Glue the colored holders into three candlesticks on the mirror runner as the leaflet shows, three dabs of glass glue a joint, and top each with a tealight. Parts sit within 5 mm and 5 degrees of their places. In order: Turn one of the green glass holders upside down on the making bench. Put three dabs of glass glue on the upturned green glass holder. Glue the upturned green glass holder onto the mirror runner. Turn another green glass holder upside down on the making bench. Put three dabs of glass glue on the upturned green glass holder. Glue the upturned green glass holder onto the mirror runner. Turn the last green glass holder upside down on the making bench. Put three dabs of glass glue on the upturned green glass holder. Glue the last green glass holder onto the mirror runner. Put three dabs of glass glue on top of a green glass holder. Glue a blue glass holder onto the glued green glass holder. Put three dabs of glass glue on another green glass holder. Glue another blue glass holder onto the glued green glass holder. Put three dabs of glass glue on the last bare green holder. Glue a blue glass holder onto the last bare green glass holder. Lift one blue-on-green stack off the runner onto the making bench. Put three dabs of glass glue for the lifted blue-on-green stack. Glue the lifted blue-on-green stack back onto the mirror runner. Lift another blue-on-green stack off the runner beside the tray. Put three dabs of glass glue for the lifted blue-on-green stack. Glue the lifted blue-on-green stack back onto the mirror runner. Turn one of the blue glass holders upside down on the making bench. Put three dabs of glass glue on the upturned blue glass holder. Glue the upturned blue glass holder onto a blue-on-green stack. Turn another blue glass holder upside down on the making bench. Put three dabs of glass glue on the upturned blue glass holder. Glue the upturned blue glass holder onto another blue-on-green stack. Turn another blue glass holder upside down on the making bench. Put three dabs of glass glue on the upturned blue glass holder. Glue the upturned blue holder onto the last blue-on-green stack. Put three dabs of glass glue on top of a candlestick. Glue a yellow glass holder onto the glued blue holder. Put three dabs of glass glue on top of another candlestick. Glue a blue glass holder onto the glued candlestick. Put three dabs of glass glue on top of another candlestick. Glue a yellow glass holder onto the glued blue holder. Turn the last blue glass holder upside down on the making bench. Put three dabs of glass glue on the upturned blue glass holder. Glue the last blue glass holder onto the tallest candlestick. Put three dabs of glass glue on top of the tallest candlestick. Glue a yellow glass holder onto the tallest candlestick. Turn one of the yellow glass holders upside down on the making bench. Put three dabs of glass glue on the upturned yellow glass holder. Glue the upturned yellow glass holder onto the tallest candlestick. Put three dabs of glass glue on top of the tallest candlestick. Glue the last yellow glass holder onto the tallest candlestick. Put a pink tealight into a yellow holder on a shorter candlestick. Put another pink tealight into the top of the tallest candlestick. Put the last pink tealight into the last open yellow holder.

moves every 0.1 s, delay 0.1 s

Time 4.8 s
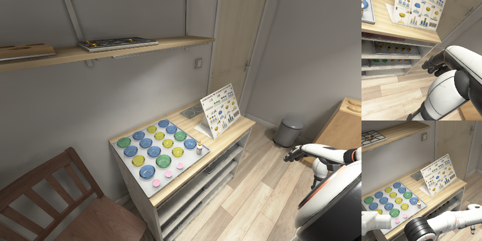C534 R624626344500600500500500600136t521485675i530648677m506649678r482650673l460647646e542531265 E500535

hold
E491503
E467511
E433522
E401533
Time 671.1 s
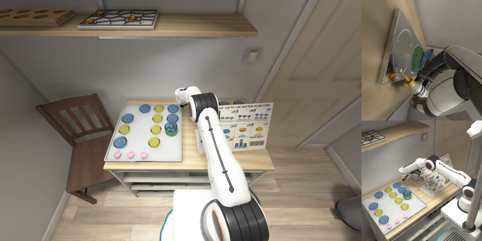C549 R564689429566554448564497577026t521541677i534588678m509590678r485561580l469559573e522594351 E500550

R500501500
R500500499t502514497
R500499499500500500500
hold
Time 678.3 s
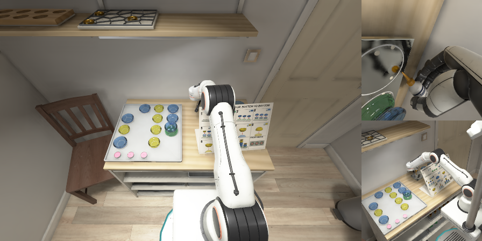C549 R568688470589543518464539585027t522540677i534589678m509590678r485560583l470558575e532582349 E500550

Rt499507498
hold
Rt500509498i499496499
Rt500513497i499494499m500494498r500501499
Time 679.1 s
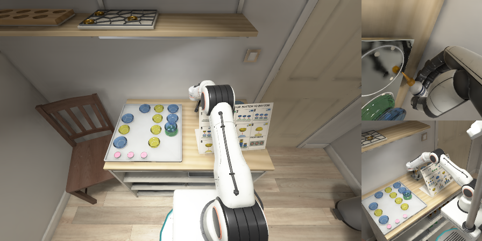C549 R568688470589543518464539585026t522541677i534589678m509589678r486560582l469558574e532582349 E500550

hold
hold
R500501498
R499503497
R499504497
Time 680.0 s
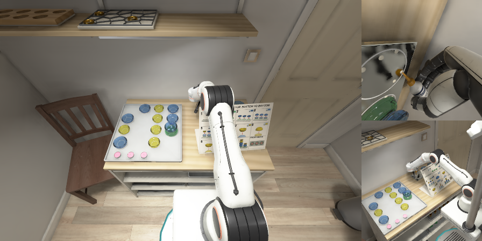C549 R567690469589543518464539585026t522541677i534588678m509589678r486561580l469559573e532583349 E500550

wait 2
R500496499t501512498i499495499m500494498r500501499l500501499
R500492499t501511498
R500485500t501510498i499496499m499495498
R501480500t500509498
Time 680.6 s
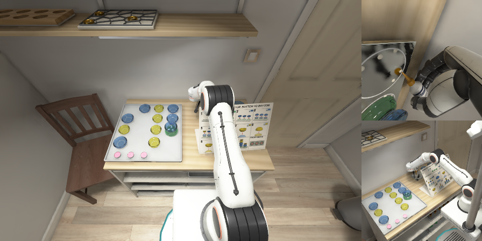C549 R567689469589543518464539585027t522541677i534589678m509590678r486561580l469560572e532582349 E500550

R500477499499499499500t500508498l501499501
R499479497497498497500i500496499m500496498r500499501
R498483496494496493500t500508498l501499502
R497489494491494491500m500496499r500499502
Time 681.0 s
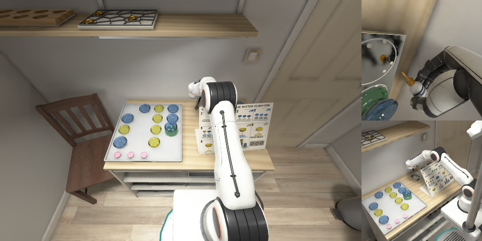C549 R567680469589541519463542583027t522540677i533589678m509589678r486561580l469559573e532577347 E500550

R497492493490494489500t500507498
R497493493489493488500l501500501
R496495493489493488500i499497499r500500501
R496494493489493489500
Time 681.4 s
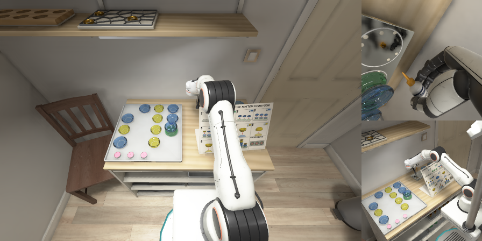C549 R566676467593530523463559572027t522540677i534589678m509590678r486560582l469559574e530576346 E500550

R497494493489493489500
R498493493489493488500
R497494493489493488500
R496493493489493489500t500507499l500499501
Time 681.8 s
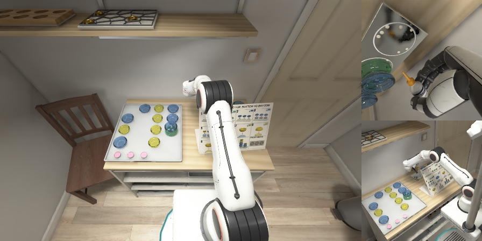C549 R564673465594517530468576556027t522540677i533589678m509590678r486560583l470559575e528575345 E500550

R497493493489493488500
R497493494490493489500
R496495493489493489500
R495494492489493489500
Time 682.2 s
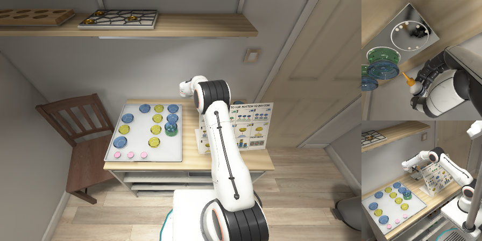C549 R562670463592507540477589539027t522540677i533589678m509590678r486560583l469558575e525575345 E500550

R493496492488493490500
R493496493488493491500
R492496493487493491500
R491496493487493491500
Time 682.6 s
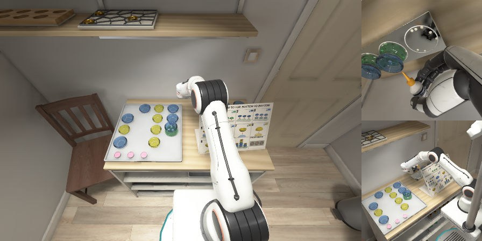C549 R559668460587501550488597519027t522540677i533589678m509590678r486560583l469558575e523574344 E500550

R490496493488493491500
R492496493488494491500
R492496493487493491500r499500501
R491497494487493491500
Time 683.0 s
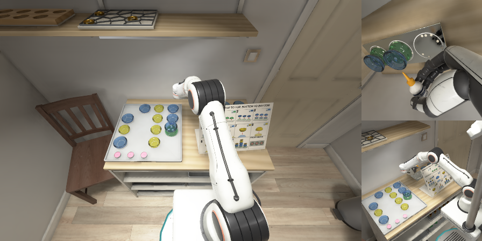C549 R554667458580500559501600499027t522540677i533589678m509590678r486560583l469558575e521573343 E500550

R492496494487493491500
R491496493487493491500
R490496492488493492500
R488497491487493492500
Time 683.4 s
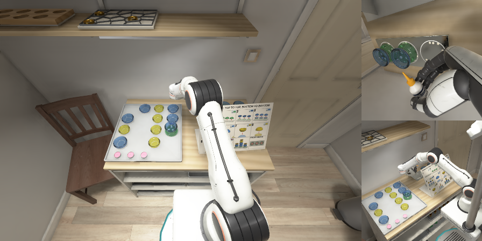C549 R549666456573503569516597479027t522540677i533589678m509590678r485560584l469558576e518573342 E500550

R488498490487493492500
R487500489487492493500
R485500489487492493500
R484499489486493493500
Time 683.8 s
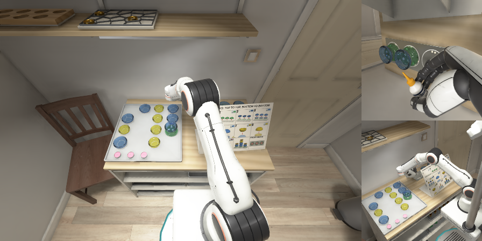C549 R543666453564510576530588463027t522540677i533589678m509590678r485560584l469558576e515571340 E500550

R485500489486493494500
R484500489486492494500
R484500488486492493500
R483500487487492493500
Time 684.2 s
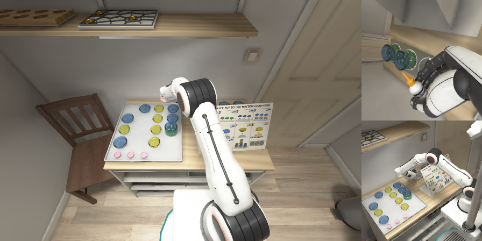C549 R535667448556521580544575450027t522540677i533589678m509590678r485560584l469558576e512569338 E500550

R482499485487492494500
R479499481486492495500
R477500478486491495500
R475500476487491495500
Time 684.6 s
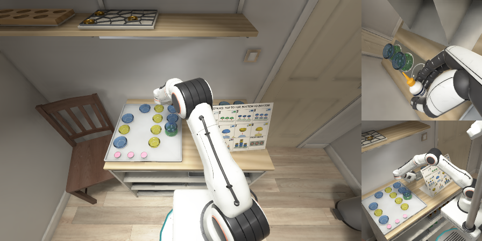C549 R526668442547534581557558442027t521540677i533589678m509590678r485560584l469558576e508567335 E500550

R474499474488492496500
R471498471490492497500
R469496468494494499500
R467496464497495501500
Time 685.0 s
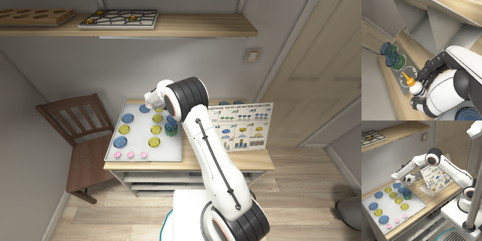C549 R514668431539546580569544442027t521540677i533589678m509589678r485560584l469558576e504563329 E500550

R467494461502497504500
R469494458506499506500
R474494460510502508500
R479495463512504510500
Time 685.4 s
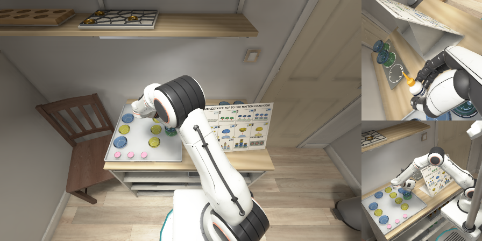C549 R499666414532546583570548447027t521540677i533589678m509589678r485560584l469558576e500555318 E500550

R483496466512506512500
R486497469512507512500
R488498473512507512500
R490499475511507512500
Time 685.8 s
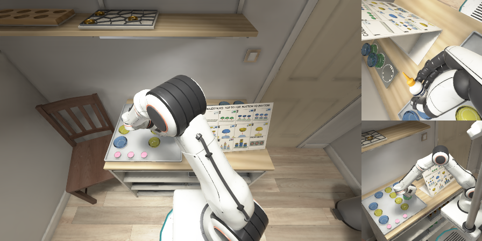C549 R490664400533535588557567453027t521540677i533589678m509589678r485560584l469558576e498549309 E500550

R493500475510507513500
R495501475510507513500
R496502475510508513500
R497503475509508513500
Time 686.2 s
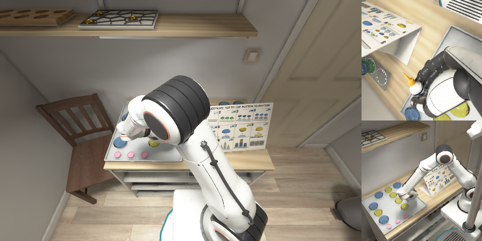C549 R487664389537525589538584461027t521540677i533589678m509589678r485560584l469558576e499545302 E500550

R497504474509508513500
R497505473508508513500
R498506473507508513500
R499508472507508513500
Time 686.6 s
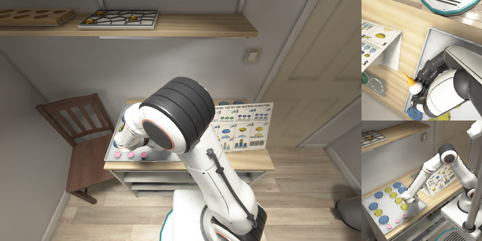C549 R485666378544520588516594470027t521540677i533589678m509589678r485560584l469558576e500542296 E500550

R500510469507507511500
R502512468506505508500
R504512468504502504500
R505510472501498498500
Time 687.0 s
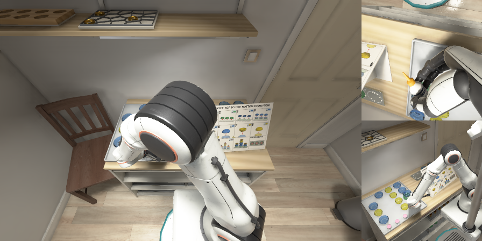C549 R485670365550518585498598480027t521540677i533589678m509589678r485560584l469558576e499540291 E500550

R506507480499494492500
R505504489497492488500
R504502495496491486500
R503501498495491485500
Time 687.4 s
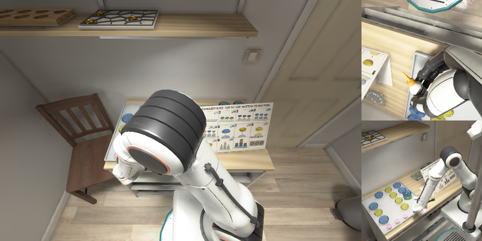C549 R486674356544514589509598480027t521540677i533589678m509589678r485560584l469558576e495542288 E500550

R503500499495492485500
R502499499495492485500
R502499500495492486500
R501500500495492486500
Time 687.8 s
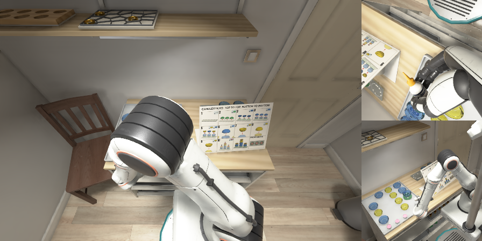C549 R487674355535512593534591476027t521540677i533589678m509589678r485560584l469558576e491545288 E500550

R500500500494492485500
R500500500494493485500
R501500500494493485500
R501500500495493487500
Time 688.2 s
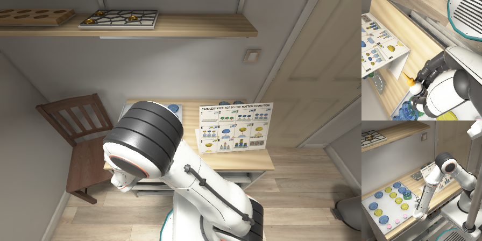C549 R486674356526514596556578473027t521540677i533589678m509589678r485560584l469558576e487548288 E500550

R501499500497496492500
hold
hold
hold
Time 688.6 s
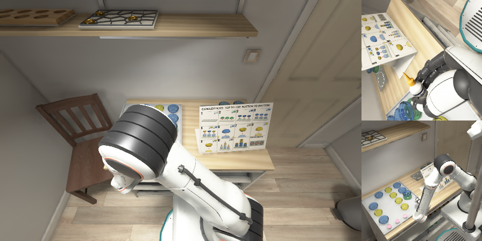C549 R486674356521516596568569473027t521540677i533589678m509589678r485560584l469558576e485550289 E500550

hold
R501500501
hold
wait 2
R500499501497497494500
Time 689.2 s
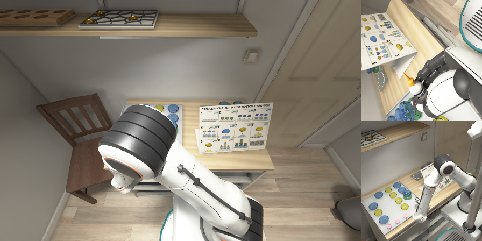C549 R486675356521516596568569474027t521540677i533589678m509589678r485560584l469558576e484550289 E500550

R498500501494494488500
R499501500493494486500
R500502500493494485500
R501502499492494485500
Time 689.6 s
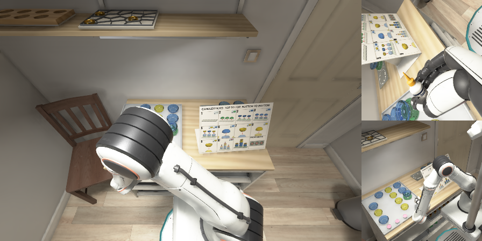C549 R485675356518521596578556474027t521540677i533589678m509589678r485560584l469558576e483552289 E500550

R501502498492495486500
R501502498493495486500
R501503499492495485500
R501503499492496485500
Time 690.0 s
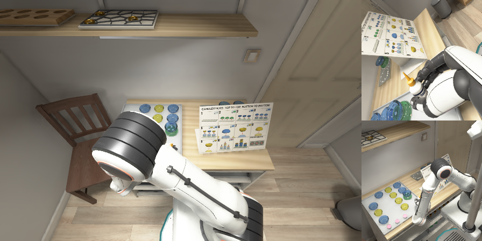C549 R485677356515529595591534475027t521540677i533589678m509589678r485560584l469558576e479555290 E500550

R501503499492496486500
R500504499493495487500
R501506499494496488500
R501510500496497491500
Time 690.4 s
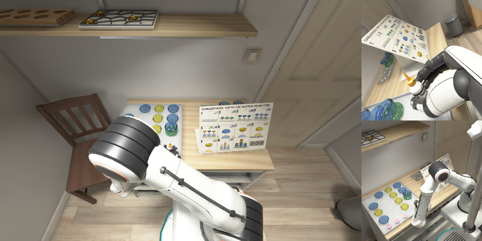C549 R485679355515538591597510479027t521540677i533589678m509589678r485560584l469558576e476559290 E500550

R502513501497498495500
R501515501499499498500
R500516501
R500516500
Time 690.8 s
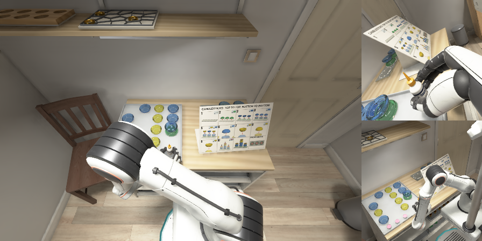C549 R485684355516541590598500482027t521540677i533589678m509589678r485560584l469558576e472564291 E500550

R500513500
R500508500
R501504500
hold
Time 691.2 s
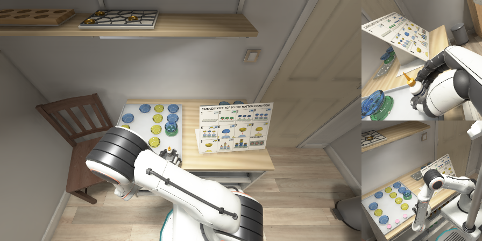C549 R485690355517540590598500482027t521540677i533589678m509589678r485560584l469558576e468570293 E500550

hold
R501499500499500500500
hold
hold
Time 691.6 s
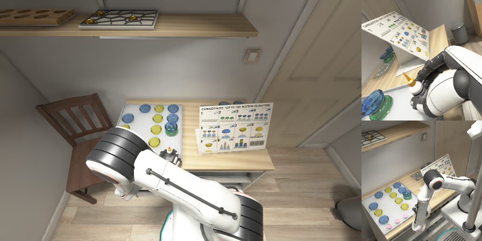C549 R485691355516541590598500482027t521540677i533589678m509589678r485560584l469558576e468570293 E500550

hold
R502500499
R502501499
R502502499
R502502499
